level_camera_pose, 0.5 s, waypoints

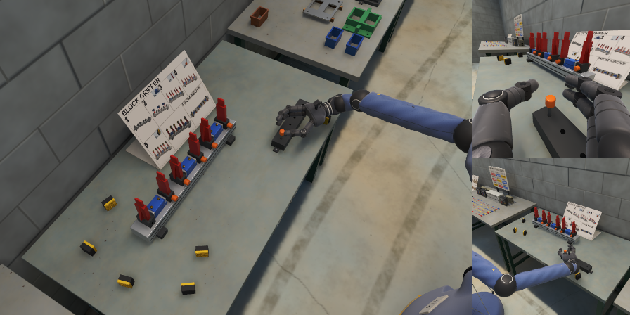R 203 1260 1041, -92 11 -38, -39 0 92, 48, tips 0 -36 176, 15 35 178, -15 34 178. Base. Camera 1379, 0 82 57, 100 0 0
R551815510408511462461500592048t500500500i500500500m500500500 B500500500

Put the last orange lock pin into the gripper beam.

R550826511408512462462500592031t500509500i500491500m500490500
